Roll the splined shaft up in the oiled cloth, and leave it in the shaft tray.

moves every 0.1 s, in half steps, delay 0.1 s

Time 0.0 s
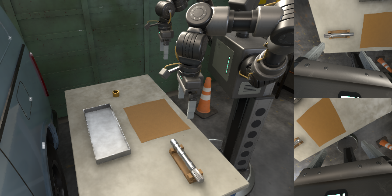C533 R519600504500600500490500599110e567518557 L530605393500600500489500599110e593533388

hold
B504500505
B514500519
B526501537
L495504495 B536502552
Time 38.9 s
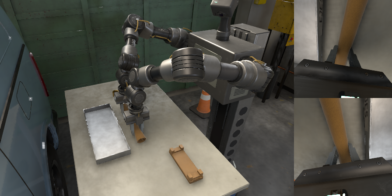C533 R468671473500600500407500462034e479569526 L484671432500600500593500538034e531570402

hold
R500500500
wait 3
R500480500 L500480500
R500456500 L500458500
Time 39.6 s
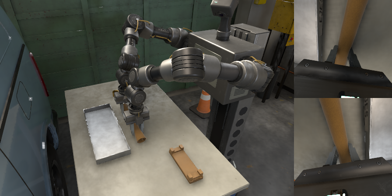C533 R468670473500600500407500462034e479569526 L484670432500600500593500538034e531570402

R492432497 L494434497
R483420492 L483420492
R454438480 L454436480
R423468466500498500500 L427468469
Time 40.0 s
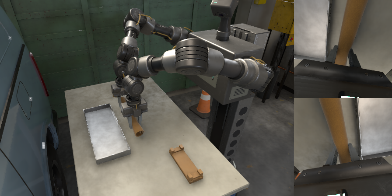C533 R465657471500600500407500462034e482562527 L481657430500600500593500538034e533563403

R406492460e507544440 L408492461500498500500
R406502460e511562429 L406502458e455558559
R418506466e520576416 L418506464498498502500
R431510471500498502500e531580413 L435512470
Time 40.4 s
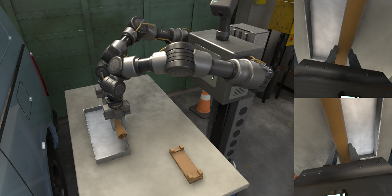C533 R446656463501600500408501462034e484570515 L462656422501600501592499539034e526569414

R456518481 L456518481
R477526489 L477528489
R492520497 L493520495500500502500
R500506500
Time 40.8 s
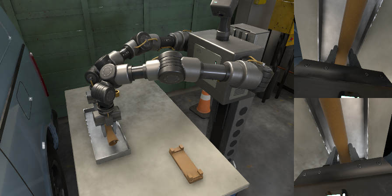C533 R437661459501600500408501461034e489584501 L454662419500600500592500539034e520582426

L502494502
hold
hold
hold
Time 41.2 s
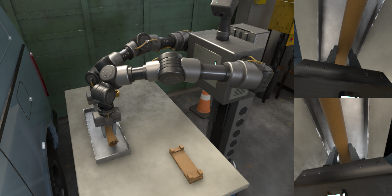C533 R437662459500600500408500461034e489585501 L454662419500600500592500539034e520583426

L502496500
R504494502
hold
hold
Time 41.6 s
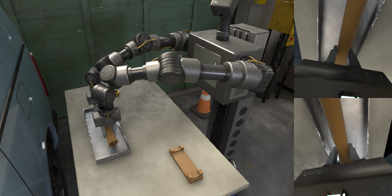C533 R437662459500600500408500461034e489585501 L454662419500600501592500539034e520583426

L502494500
hold
R504502500 L502502500
R504516500 L502516500
R504526502 L502526500
